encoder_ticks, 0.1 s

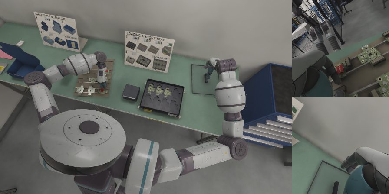R joints 81 63 -36 95 63 -79 21, 788 -484 238, 0 0 -100, 100 0 0, 119, tips 21 -14 152, 30 130 154, 6 130 155. L joints 104 56 -92 94 113 -99 -123, 600 321 26, 0 0 -100, 95 32 -1, 6, tips 24 -40 133, 27 -76 135, 9 -55 93. Torso joints 452. Base. Camera 103 -201 1112, 39 11 -91, 25 -97 -1
2974,2765,1639,3133,2760,1155,2285,119,21,-14,152,30,130,154,6,130,155,3226,2680,1005,3119,3339,922,653,6,24,-40,133,27,-76,135,9,-55,93,452,0,0,2048

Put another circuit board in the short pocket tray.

2975,2765,1639,3133,2760,1154,2285,119,21,-14,152,30,130,154,6,130,155,3224,2681,1005,3119,3337,924,652,6,24,-39,133,27,-77,135,9,-55,93,452,0,0,2048
